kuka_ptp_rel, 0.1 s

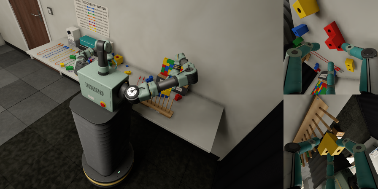R joints 120 46 -124 91 -105 137 -22, 398 -339 258, -54 -7 -84, -83 -12 54, 42, tips 0 -38 147, 22 11 148, -22 11 148. L joints 60 50 -51 72 -123 128 39, 489 320 101, -24 -52 -82, 35 74 -57, 59, tips 0 38 146, 33 -19 146, -33 -19 146. Torso joints 408. Base. Camera -577 -571 1069, 65 32 -69, 52 -85 10

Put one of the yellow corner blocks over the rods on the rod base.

R: PTP_REL {A1 0.23, A2 0.15, A3 -0.23, A4 0.04, A5 -0.08, A6 0.10, A7 -0.25}
R: GRIP(27.5)
L: GRIP(59.8)
